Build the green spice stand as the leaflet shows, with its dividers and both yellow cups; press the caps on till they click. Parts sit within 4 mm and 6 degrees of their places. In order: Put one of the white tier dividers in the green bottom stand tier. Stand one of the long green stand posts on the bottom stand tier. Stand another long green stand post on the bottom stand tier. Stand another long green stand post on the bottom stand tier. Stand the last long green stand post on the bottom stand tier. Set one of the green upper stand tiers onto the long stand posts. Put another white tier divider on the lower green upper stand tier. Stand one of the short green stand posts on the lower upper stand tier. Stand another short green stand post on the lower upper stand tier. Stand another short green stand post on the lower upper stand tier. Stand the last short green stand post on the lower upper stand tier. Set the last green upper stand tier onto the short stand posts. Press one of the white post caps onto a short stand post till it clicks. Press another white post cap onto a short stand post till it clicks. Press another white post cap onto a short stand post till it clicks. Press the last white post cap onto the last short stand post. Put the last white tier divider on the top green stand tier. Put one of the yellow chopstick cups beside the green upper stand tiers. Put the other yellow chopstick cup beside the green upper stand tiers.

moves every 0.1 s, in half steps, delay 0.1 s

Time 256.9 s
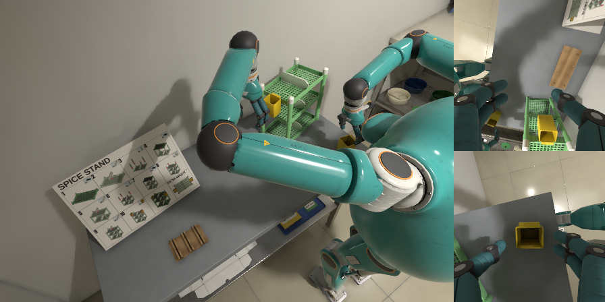C550 R599695426519598508537500407071t500455645i512544646m488544647e649629462 L501638399500600499430501571066t500543646i512459647m488459647e487588326

R500548500498502500500
R500544500t500505500i500496500m500496500
R500536500t500512500i500488500m500488500
R500524500t500512500i500488500m500488500
R500512500t500512500i500488500m500488500
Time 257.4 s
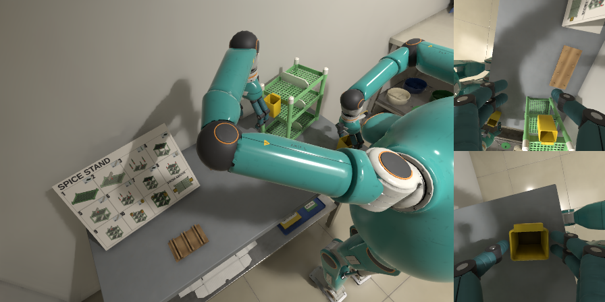C550 R599706426519598507536500407054t500464645i512535647m488535647e649635461 L501638399500600499430501571066t500543646i512459647m488459647e487588326

Rt500501500i500501500m500492500
Rt500511498i500492499m500492499
Rt500524493i500482496m500483496
Rt500534488i500474493m500475493
hold
Rt500533488i500473493m500473492
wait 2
R502486502
